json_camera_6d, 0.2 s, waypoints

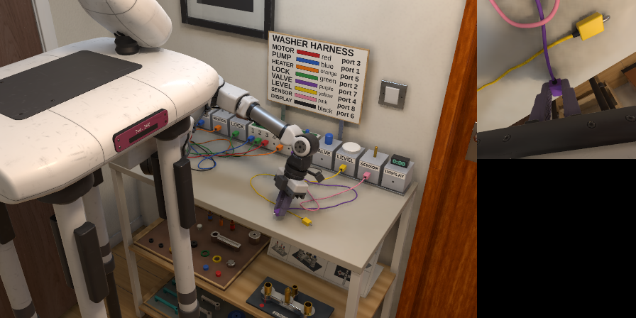R 129 156 1516, -30 88 37, 43 47 -77, 17. Base. Camera 965, -1 -85 -52
{"arm": {"position": [0.129, 0.156, 1.516], "rotation": [0.855, 0.070, 0.514, 0.425, 0.473, -0.772], "gripper": 0.017}, "base": [0.000, 0.000, 0.000]}

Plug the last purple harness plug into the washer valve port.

{"arm": {"position": [0.134, 0.125, 1.507], "rotation": [0.877, 0.101, 0.470, 0.369, 0.484, -0.794], "gripper": 0.000}, "base": [0.000, 0.000, 0.000]}
